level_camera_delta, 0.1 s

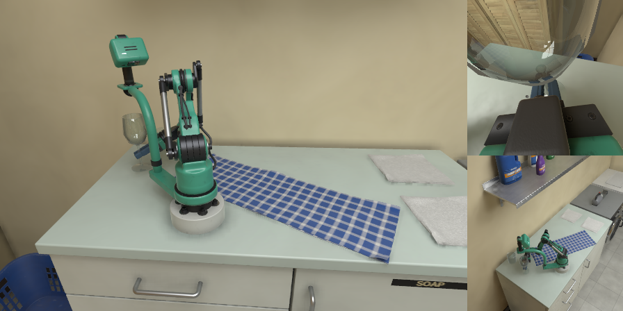R -329 409 854, -84 39 -37, -40 0 91, 7. Camera 484, -1 44 90, 100 2 0

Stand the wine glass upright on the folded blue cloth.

R530498517500511500493
